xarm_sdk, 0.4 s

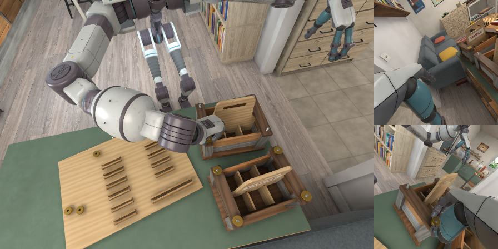R 826 -26 909, -1 1 -100, -23 97 1, 18, tips 20 40 152, 34 78 153, 8 78 153. L 680 498 1045, 0 0 -100, -100 -1 0, 119, tips 21 14 152, 30 -130 154, 6 -130 154. Camera 1088 -155 1523, -49 11 -86, 34 94 -7
right.set_servo_cartesian([825.7, -25.5, 909.4, 179.3, -0.7, -166.5])
right.set_gripper_position(126)
right.move_thumb(20.2, 39.9, 151.6)
right.move_index(33.6, 77.8, 153.2)
right.move_middle(8.3, 78.1, 152.6)
left.set_servo_cartesian([680.0, 498.1, 1045.5, -179.8, 0.2, -89.7])
left.set_gripper_position(850)
left.move_thumb(21.4, 13.5, 151.9)
left.move_index(29.9, -129.6, 153.6)
left.move_middle(5.8, -130.1, 154.5)

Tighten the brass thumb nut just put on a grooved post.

right.set_servo_cartesian([821.6, -22.2, 911.7, 177.8, -0.5, -200.9])
right.set_gripper_position(20)
right.move_thumb(25.2, 69.8, 140.6)
right.move_index(31.4, 64.0, 149.4)
right.move_middle(8.0, 65.1, 147.6)
left.set_servo_cartesian([679.2, 498.6, 1045.8, -179.8, 0.3, -89.7])
